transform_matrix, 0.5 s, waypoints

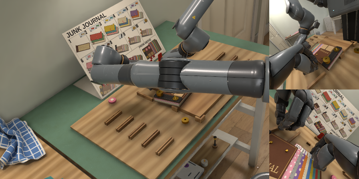R 570 -50 830, 7 -1 -100, 99 -14 7, 0, tips 24 44 80, 24 48 124, 6 43 75, -13 40 67. L 583 83 867, -31 -4 -95, 42 89 -18, 2, tips 17 -39 123, 24 -57 124, 6 -57 124, -13 -40 66. Base. Camera 58 866 1581, 49 -63 -61, -84 -52 -14
right matrix: 0.137 0.988 0.069 0.570 0.991 -0.136 -0.014 -0.050 -0.005 0.070 -0.998 0.830; gripper: 0.000; thumb: 0.024 0.044 0.080; index: 0.024 0.048 0.124; middle: 0.006 0.043 0.075; ring: -0.013 0.040 0.067
left matrix: -0.852 0.420 -0.311 0.583 0.454 0.890 -0.041 0.083 0.260 -0.177 -0.949 0.867; gripper: 0.002; thumb: 0.017 -0.039 0.123; index: 0.024 -0.057 0.124; middle: 0.006 -0.057 0.124; ring: -0.013 -0.040 0.066
base: 0.000 0.000 0.000

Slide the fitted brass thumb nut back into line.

right matrix: 0.137 0.988 0.069 0.564 0.991 -0.136 -0.015 -0.049 -0.005 0.070 -0.998 0.830; index: 0.023 0.047 0.124; ring: -0.013 0.040 0.068
left matrix: -0.864 0.360 -0.353 0.583 0.406 0.912 -0.062 0.081 0.299 -0.197 -0.934 0.840; gripper: 0.001; thumb: 0.018 -0.051 0.120; index: 0.024 -0.049 0.123; middle: 0.006 -0.049 0.123
